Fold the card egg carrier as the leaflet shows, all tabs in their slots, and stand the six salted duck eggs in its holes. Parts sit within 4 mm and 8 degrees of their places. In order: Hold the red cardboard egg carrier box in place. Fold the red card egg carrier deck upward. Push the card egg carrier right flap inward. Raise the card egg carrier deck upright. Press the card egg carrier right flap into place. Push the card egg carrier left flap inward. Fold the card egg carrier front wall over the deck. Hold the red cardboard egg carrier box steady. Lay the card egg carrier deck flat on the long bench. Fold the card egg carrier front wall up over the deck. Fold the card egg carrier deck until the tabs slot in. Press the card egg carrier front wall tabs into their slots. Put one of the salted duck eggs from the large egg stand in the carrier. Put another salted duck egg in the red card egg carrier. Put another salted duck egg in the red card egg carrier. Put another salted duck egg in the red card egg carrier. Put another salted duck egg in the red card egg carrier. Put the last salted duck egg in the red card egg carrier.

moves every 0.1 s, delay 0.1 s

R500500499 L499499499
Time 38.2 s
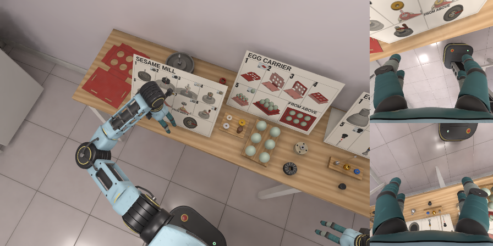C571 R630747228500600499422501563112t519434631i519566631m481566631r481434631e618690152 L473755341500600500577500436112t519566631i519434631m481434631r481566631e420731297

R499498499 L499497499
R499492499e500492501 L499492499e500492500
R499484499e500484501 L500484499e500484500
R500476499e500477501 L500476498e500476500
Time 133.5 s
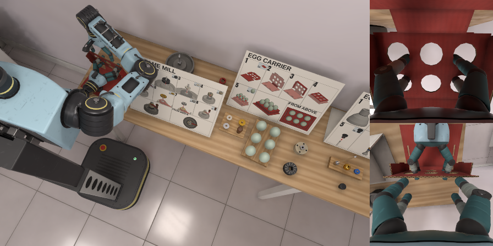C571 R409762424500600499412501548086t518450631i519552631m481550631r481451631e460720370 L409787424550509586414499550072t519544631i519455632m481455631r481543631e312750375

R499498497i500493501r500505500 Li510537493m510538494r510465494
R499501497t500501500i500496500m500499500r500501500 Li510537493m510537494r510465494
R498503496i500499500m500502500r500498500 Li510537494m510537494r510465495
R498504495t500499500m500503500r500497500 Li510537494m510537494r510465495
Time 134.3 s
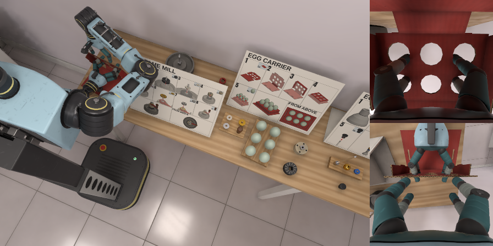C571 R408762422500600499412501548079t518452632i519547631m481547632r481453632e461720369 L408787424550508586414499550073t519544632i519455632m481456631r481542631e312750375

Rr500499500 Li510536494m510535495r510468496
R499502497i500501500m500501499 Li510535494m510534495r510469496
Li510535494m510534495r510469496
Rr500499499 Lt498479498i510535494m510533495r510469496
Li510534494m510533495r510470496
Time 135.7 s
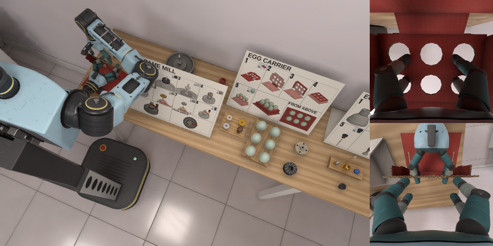C571 R407763422500600499412500548081t518451632i519549631m481548631r481451631e461721369 L408787424550508586413499550073t519544632i519455632m481457631r481542631e312750375

R500505498 Li510533495m510531496r510471497
R499505498 Li510533495m510531496r510471497
R499505497 Li510533495m510531496r510471497
R498504497 Li510533495m510531496r511471497
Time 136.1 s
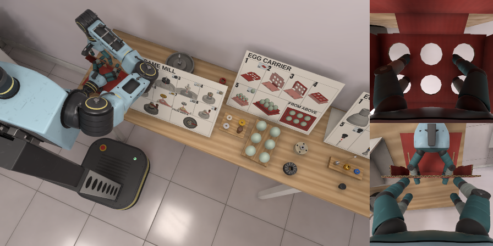C571 R407765422500600499412500548082t518451632i519549631m481548631r481451631e461721368 L408787424550508586413499550073t519544632i519455632m481457631r481542631e312750375

Li510533495m510530496r511471497
Li510533495m510530497r511471497
R500502498 Li509532495m510530497r511472497
Rt501500500i500501500m500502500r500499500 Li509532495m510529497r511474497
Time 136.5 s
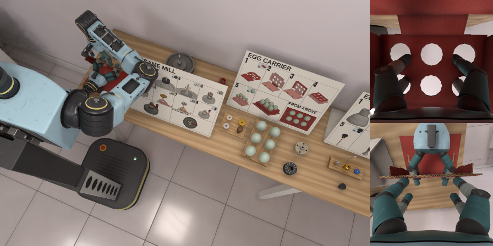C571 R407765421500600498412501548082t518450631i519549631m481548631r481451631e461721368 L409787424550508586414498551073t519544631i519455632m481457630r481540631e312750375

Lt498481499i509531496m510528498r511476498
Lt498482499i508529496m510527498r511478498
Rt500499499r500499500 Li508529496m510526498r511478498
Li508529496m510527498r511479498
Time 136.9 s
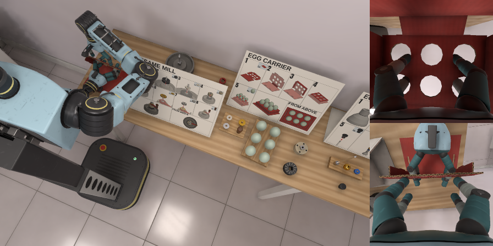C571 R407766421500600498412501548083t519450631i519549631m481550631r481451631e461721368 L409787424550509586414498551073t519544631i519455632m481457630r481539631e312750375

R501497499501500500500t500507500i500492500m500492500r500509500 L500500499500500500500i508528496m511526498r511479498
R504490499503499499500t500513500i500488500m500488500r500512500 Lt498483499i508528497m511526498r511479498
R506485499505499498500t500513500m500488500r500512500 Li508528497m511526498r511479498
R506486496507499497500t500511500i500489500m500488500r500510500 Li508528497m511526498r511479498
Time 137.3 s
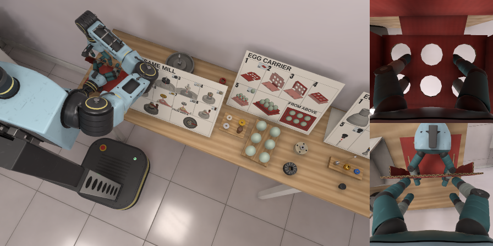C571 R408764421501600500412501547067t518459631i519542631m481542631r481459631e462721368 L409787424551509586414498551073t519544631i519455632m481457631r481539631e312750375

R505489492508499496500t500505500r500509500 Lt498482499i508529496m511527498r511479498
R504492487508499496500t500501500i500499500m500499500r500501500 Li508529496m511527498r511479498
R503494484508499496500t500505499i500492499m500493499r500507499 Li508529496m511527498r511478498
R503496484507499496500t500514498i500480496m500480496r500519496 Li508529496m511527498r511479498
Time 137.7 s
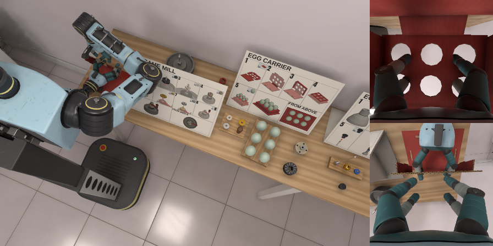C571 R410760419505599510411500546053t518465631i519535631m481535631r481466631e466721366 L409787424550509586414498551073t519544631i519455632m481457631r481539631e312750375

R503497485507499495500t500502500i500497500m500497500r500503500 Li508529496m511527498r511479498
R502500487507499495500t500496501i500504501m500504501r500495501 Li508529496m511527497r511479498
R502503489508500496500 Li508529496m511527497r511479498
R502506491508500496500 Li508529496m511527498r511479498
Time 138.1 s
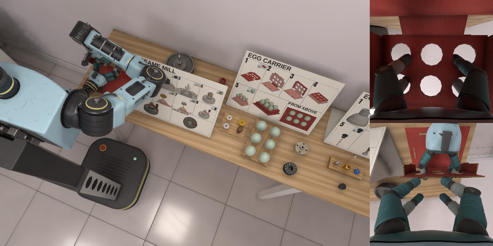C571 R411759414511597520411501545044t518469631i519529631m481529631r481471631e469721363 L409787424550509586414498551073t519544631i519455632m481457631r481539631e312750375

R502508492508500496500 Li508529496m511527498r511479498
R502511493508500496500r500499500 Li507529496m511527498r511479498
R502511494507500496500 Li507529496m511527498r511479498
R501508496 Li507529496m511527498r511479498
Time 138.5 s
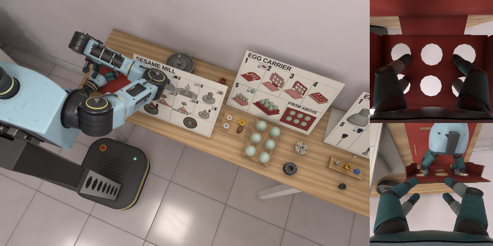C571 R412762412515595528411500545049t518467631i519532631m481532631r481467631e470722362 L409787424550509586414498551073t519544631i519455632m481457631r481539631e312750375

Li507529496m511527498r511479498
Li507529496m511527498r511479498
Li507529496m511527498r511479498
Li507529496m511527498r511479498
R500500499501500500500 Li507529496m511527498r511479498
